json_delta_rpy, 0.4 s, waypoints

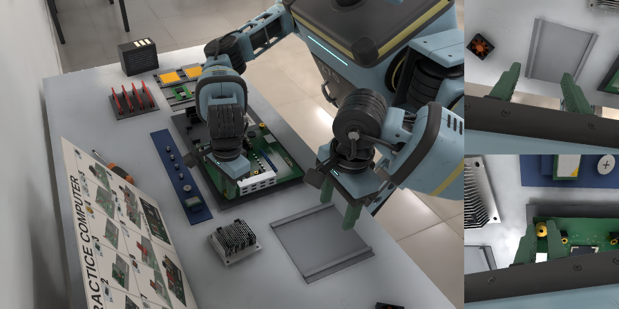R 504 135 45, 0 0 -100, 25 -97 0, 16. L 382 374 172, 0 0 -100, 1 -100 0, 60. Base. Camera 739 734 732, -29 -69 -66, -92 40 -2

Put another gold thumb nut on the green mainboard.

{"right": {"position": {"x": 2.2, "y": 0.5, "z": -1.0}, "rotation": {"roll": -0.2, "pitch": -0.1, "yaw": -26.7}, "grip": 0.08}, "left": {"position": {"x": 0.6, "y": 0.1, "z": -0.3}}, "base": {"forward": -0.1, "left": 0.0, "turn_left": 0.0}}
